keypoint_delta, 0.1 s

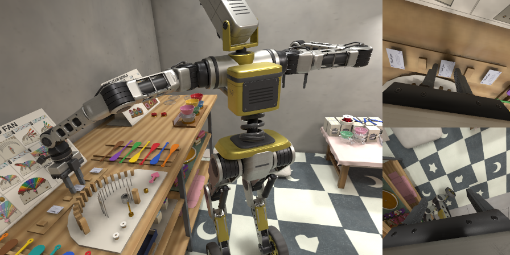R 539 386 1250, 0 100 0, 92 0 -40, 95. L -484 529 689, 12 99 -3, 27 0 96, 40. Base. Camera 552, -4 43 90, 100 9 0

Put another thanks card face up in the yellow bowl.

R500500500 L500500499501499506499500497 B500500500
